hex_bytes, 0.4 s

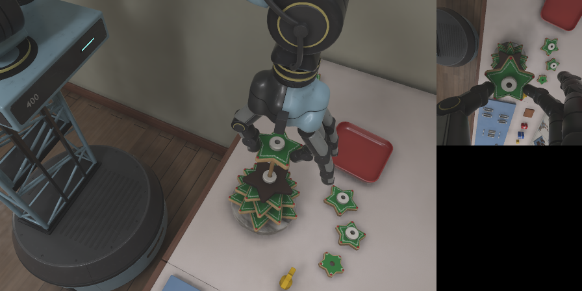R 101 505 356, 0 100 0, 95 0 -30, 52, tips 0 -39 176, 30 96 176, 0 36 178, -30 95 176. Camera 759, 0 81 58, 100 0 0

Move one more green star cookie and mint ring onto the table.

9D882A76C7F8801744C26800800800800800800800800800800800800
